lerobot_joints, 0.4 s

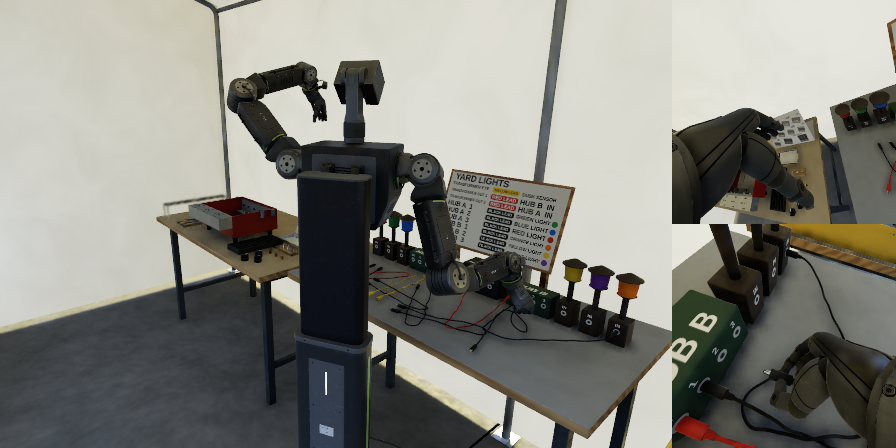R joints -20 15 33 102 7 -74 110, 303 -513 865, 55 11 -83, -49 -77 -42, 3, tips 14 27 90, 15 47 92, 5 38 53, -8 36 47, -18 35 43. L joints -8 131 35 97 117 -70 29, 479 305 1465, 0 0 -100, -100 0 0, 81, tips 13 10 103, 18 -89 104, 3 -90 105, -11 -90 102, -24 -88 86. Torso joints 890. Base. Camera -1211 -461 1570, 89 36 -28, 38 -92 0
{"right_j1.pos": -20.4, "right_j2.pos": 14.9, "right_j3.pos": 32.9, "right_j4.pos": 101.7, "right_j5.pos": 7.0, "right_j6.pos": -73.8, "right_j7.pos": 109.6, "right_grip.pos": 4, "right_thumb_x.pos": 14.1, "right_thumb_y.pos": 26.6, "right_thumb_z.pos": 90.4, "right_index_x.pos": 15.4, "right_index_y.pos": 47.0, "right_index_z.pos": 91.9, "right_middle_x.pos": 5.4, "right_middle_y.pos": 37.9, "right_middle_z.pos": 52.9, "right_ring_x.pos": -8.3, "right_ring_y.pos": 35.9, "right_ring_z.pos": 46.7, "right_little_x.pos": -18.1, "right_little_y.pos": 35.4, "right_little_z.pos": 43.0, "left_j1.pos": -8.5, "left_j2.pos": 130.9, "left_j3.pos": 34.6, "left_j4.pos": 96.9, "left_j5.pos": 116.6, "left_j6.pos": -70.2, "left_j7.pos": 29.3, "left_grip.pos": 100, "left_thumb_x.pos": 12.7, "left_thumb_y.pos": 10.4, "left_thumb_z.pos": 103.3, "left_index_x.pos": 17.7, "left_index_y.pos": -89.1, "left_index_z.pos": 104.2, "left_middle_x.pos": 3.3, "left_middle_y.pos": -89.5, "left_middle_z.pos": 105.2, "left_ring_x.pos": -10.6, "left_ring_y.pos": -90.1, "left_ring_z.pos": 102.1, "left_little_x.pos": -23.6, "left_little_y.pos": -87.9, "left_little_z.pos": 85.7, "t1.pos": 889.5, "forward.pos": 0.0, "left.pos": 0.0, "turn_left.pos": 0.0}

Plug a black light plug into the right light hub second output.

{"right_j1.pos": -11.6, "right_j2.pos": 17.7, "right_j3.pos": 31.4, "right_j4.pos": 92.0, "right_j5.pos": 5.6, "right_j6.pos": -74.2, "right_j7.pos": 110.5, "right_grip.pos": 0, "right_thumb_x.pos": 16.1, "right_thumb_y.pos": 35.1, "right_thumb_z.pos": 86.4, "right_index_x.pos": 17.4, "right_index_y.pos": 39.5, "right_index_z.pos": 87.9, "right_middle_x.pos": 5.4, "right_middle_y.pos": 38.0, "right_middle_z.pos": 52.9, "right_ring_x.pos": -8.6, "right_ring_y.pos": 35.7, "right_ring_z.pos": 46.7, "right_little_x.pos": -17.8, "right_little_y.pos": 35.5, "right_little_z.pos": 43.2, "left_j1.pos": -8.3, "left_j2.pos": 130.8, "left_j3.pos": 34.6, "left_j4.pos": 97.0, "left_j5.pos": 116.6, "left_j6.pos": -70.3, "left_j7.pos": 29.4, "left_grip.pos": 100, "left_thumb_x.pos": 12.7, "left_thumb_y.pos": 10.4, "left_thumb_z.pos": 103.3, "left_index_x.pos": 17.7, "left_index_y.pos": -89.1, "left_index_z.pos": 104.2, "left_middle_x.pos": 3.3, "left_middle_y.pos": -89.5, "left_middle_z.pos": 105.2, "left_ring_x.pos": -10.6, "left_ring_y.pos": -90.1, "left_ring_z.pos": 102.1, "left_little_x.pos": -23.6, "left_little_y.pos": -87.9, "left_little_z.pos": 85.7, "t1.pos": 889.5, "forward.pos": 0.0, "left.pos": 0.0, "turn_left.pos": 0.0}
